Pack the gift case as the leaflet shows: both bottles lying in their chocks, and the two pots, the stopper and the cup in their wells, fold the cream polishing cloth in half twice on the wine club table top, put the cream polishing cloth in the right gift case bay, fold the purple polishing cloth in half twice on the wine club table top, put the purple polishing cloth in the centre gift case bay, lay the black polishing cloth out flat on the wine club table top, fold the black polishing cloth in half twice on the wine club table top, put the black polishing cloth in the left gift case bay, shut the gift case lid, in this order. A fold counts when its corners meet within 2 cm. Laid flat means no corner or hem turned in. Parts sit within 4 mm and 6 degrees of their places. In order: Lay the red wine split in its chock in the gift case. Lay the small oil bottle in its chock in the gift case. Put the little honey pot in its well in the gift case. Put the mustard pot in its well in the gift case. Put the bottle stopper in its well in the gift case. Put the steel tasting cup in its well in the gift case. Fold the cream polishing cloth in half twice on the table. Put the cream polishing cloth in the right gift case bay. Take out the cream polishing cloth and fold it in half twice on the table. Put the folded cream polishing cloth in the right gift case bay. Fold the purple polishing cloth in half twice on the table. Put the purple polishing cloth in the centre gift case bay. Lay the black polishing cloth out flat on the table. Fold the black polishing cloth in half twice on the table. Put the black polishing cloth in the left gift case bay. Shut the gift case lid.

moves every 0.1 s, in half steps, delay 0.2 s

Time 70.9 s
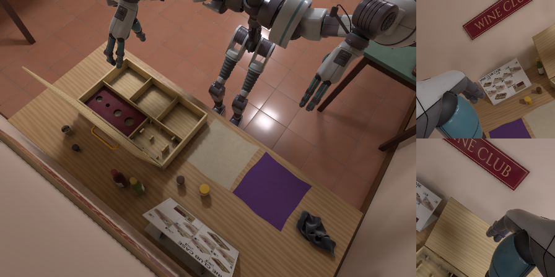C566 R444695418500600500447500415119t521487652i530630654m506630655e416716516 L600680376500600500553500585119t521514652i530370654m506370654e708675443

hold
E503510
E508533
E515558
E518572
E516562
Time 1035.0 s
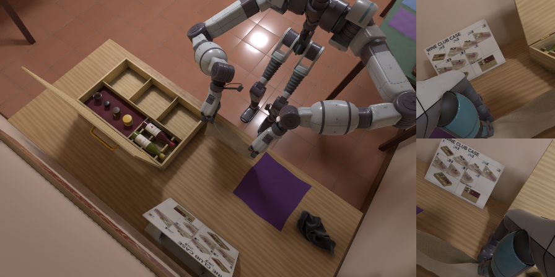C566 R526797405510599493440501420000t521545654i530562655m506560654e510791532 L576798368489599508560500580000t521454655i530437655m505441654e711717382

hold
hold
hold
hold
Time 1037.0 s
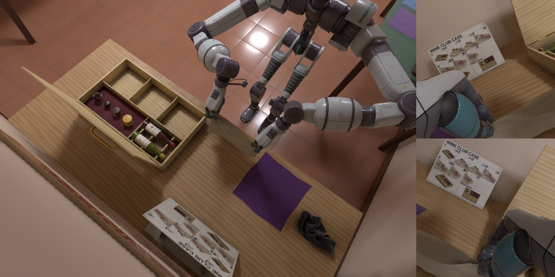C566 R531797412507599490439496421000t521545654i530561655m506560654e510794538 L581798374487599505560504580000t521454655i530437655m505441654e717719383

R527504535497500502500 L527504530497500502500
R527502530497500502500 L525502529495500504500
R521506526497500502500 L523506528
R518508524 L519510523498500501500
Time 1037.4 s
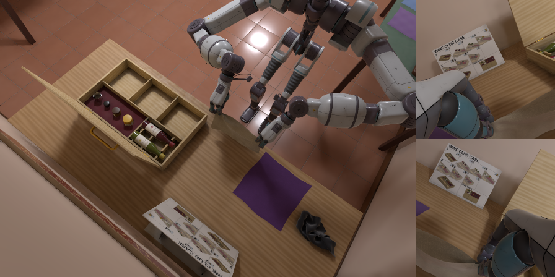C566 R536798419505599486439492421000t521545654i530561655m506560654e509795544 L586798380484599502559508580000t521454655i530437655m505440654e723720384

R512514521 L514514519
R509516516 L509518516
R508516511 L507518513e500502500
R508518511 L508518511
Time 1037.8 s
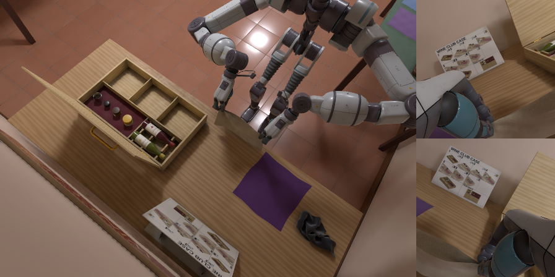C566 R540799424504599485439490421000t521545654i530561655m506560654e510797549 L590800385482598500559510580000t521454655i530437655m505440654e727722385

R508520511 L508516511
R507520510 L509518509
R502518503502500499500 L505518504502500499500
R498520497503500498500 L499518498505500496500
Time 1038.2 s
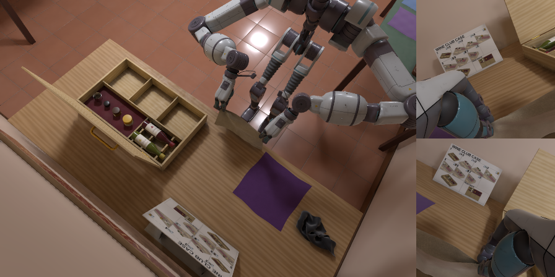C566 R542803426504599485439490421000t521545654i530561655m506560654e511798552 L592803388483598500559510580000t521454655i530437655m505440654e727724385

R493522490505500496500 L493520490506500495500
R489522485506500495500 L487520485506502495500
R487520482508498494500 L487520482508502494500
R487520482508498494500 L487518482508502494500
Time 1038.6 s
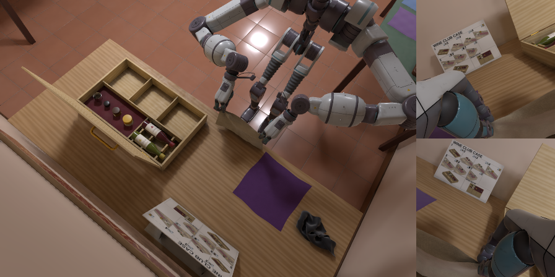C566 R542807426505599487439493421000t521545654i530561655m506560654e512800553 L592807388484599503559507580000t521454655i530437655m505440654e726725385

R486520481508498494500e498494484 L486520481508500494500e476492495
R486520478508498494500e498494480 L486522481508502494500
R482520476510500493500 L484520477508502494500
R484522477509500491500 L484522474510502493500
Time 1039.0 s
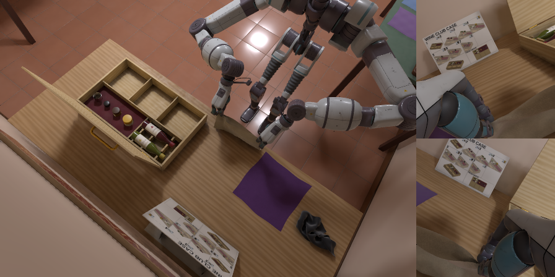C566 R539811423510599493440500420000t521545654i530561655m506560654e512800549 L590812385489599509560500580000t521454655i530437655m505441654e722725384

R481520477509498491500 L481520474510502493500
R480520475508498494500 L480522475510502493500
R478522476510498493500 L481522477507500493500
R480522475510500493500 L484522477507500493500e467496495
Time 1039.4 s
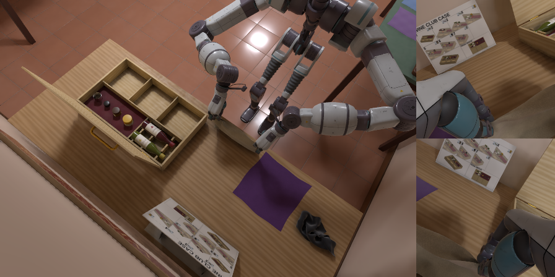C566 R536816418515599499441509420000t521545654i530561655m506560654e512799544 L586816380494599516561491579000t521454655i530437655m505441654e716724382

R480522475510500493500 L482520476510502493500
R482520476508498494500 L481520474510502493500
R481520477508498494500 L481522474510502493500
R484520477508498494500 L482522476510502493500
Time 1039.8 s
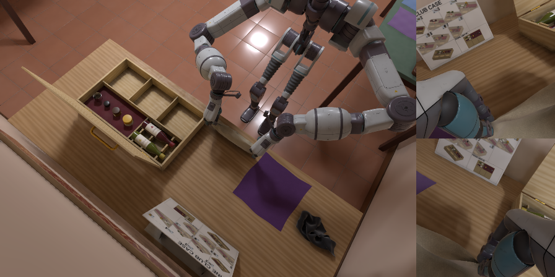C566 R532820413520598507442518420000t521545654i530561655m506560654e513799538 L583820376499598522561483577000t521454655i530437655m505441654e709724381

R484520477510498493500 L481520474508502494500
R481520477510500493500 L482520476508500494500
R482518476510500493500 L482518476510500493500e462506498
R482518476508498494500 L482518476510502493500e460506499
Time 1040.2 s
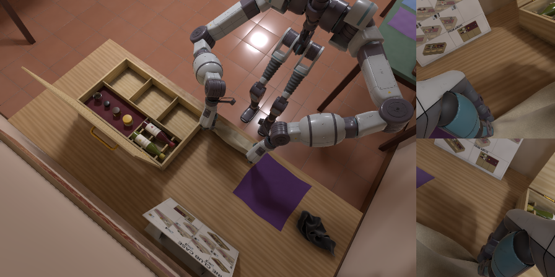C566 R528824409525596514445526421000t521545654i530561655m506560654e514798532 L579825371505596529561475575000t521454655i530437655m505441654e702726380

R484518474508498494500 L482516476508502494500
R484520474508498494500 L482520478508502494500
R484520474510500493500 L481520477509502491500
R484516474510500493500 L480516475509502491500
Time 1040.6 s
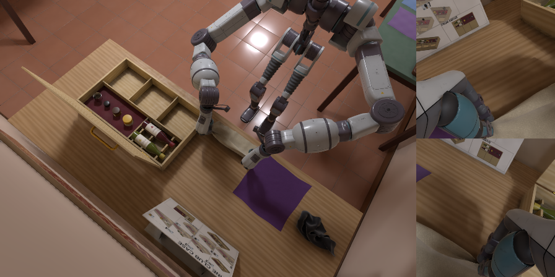C566 R525828404530593521447534422000t521545654i530561655m506560654e516796525 L576828366510593535561466572000t521454655i530437655m505440654e694728380

R482518476508498494500 L481516477508500494500
R481520477508498494500 L482520476508500494500
R482518476508498494500 L481520474508502494500
R482516476508500494500 L481518474508502494500
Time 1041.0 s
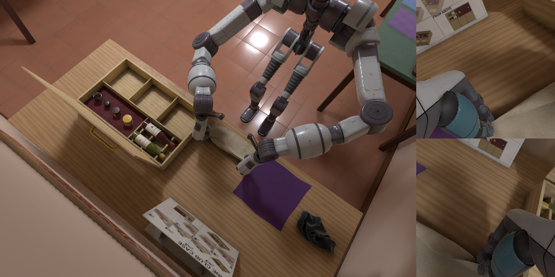C566 R522832399534590527450542424000t521545654i530561655m506560654e518794517 L572832361515590541559458569000t521454655i530437655m505440654e686732380

R486514481506500495500 L486516481505502494500
R489508488505500496500 L491508487504500495500e471506504
R496504495 L495504496e484500502
L499500498500500500500e494498499
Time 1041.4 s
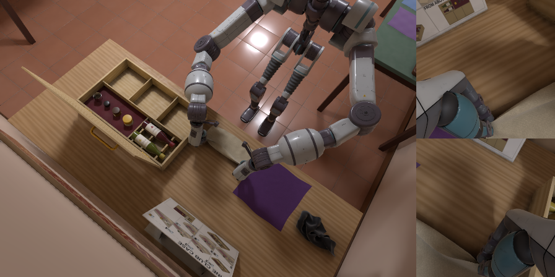C566 R518835395538586533452549427000t521545654i530561655m506560654e520791510 L569836357519586546558452566000t521454655i530437655m505440654e677737382

R500498500498500501500
hold
hold
hold
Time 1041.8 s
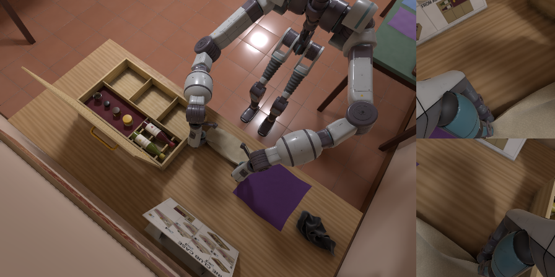C566 R518836394539586534453550427000t521545654i530561655m506560654e520791508 L568836356520586547558451565000t521454655i530437655m505440654e675737382

hold
L502502499
hold
hold
hold
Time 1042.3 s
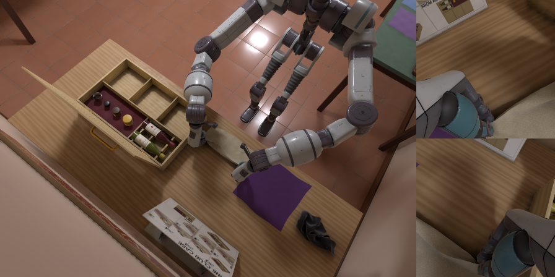C566 R518836394539586534453550427000t521545654i530561655m506560654e520791508 L568836356520586547558451565000t521454655i530437655m505440654e675737382

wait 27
R502490503497500502500 L502488503497500502500
R505478506492502506500e486500525 L506476508492498506500
R508466511485502511500 L511464512487496509500
R512460516484502512500 L512458516484496512500
R513458518484502512500 L512456516483498514500
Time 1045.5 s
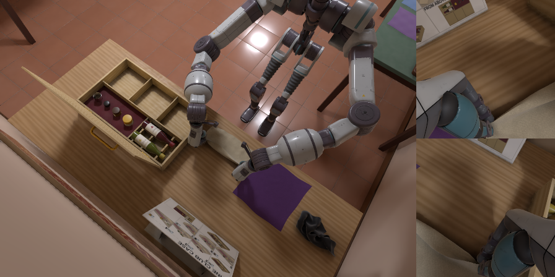C566 R518834394537587531452547426000t521545654i530561654m506560654e519791511 L569835356519587545558453567000t521454655i530437655m505440654e678735381

R511458515484504512500 L509456516483498514500e548462498
R508458514482504513500 L509458513485496513500e544462500
R508458514484502512500 L508456511484496512500
R505458511485502511500 L508458511485498511500
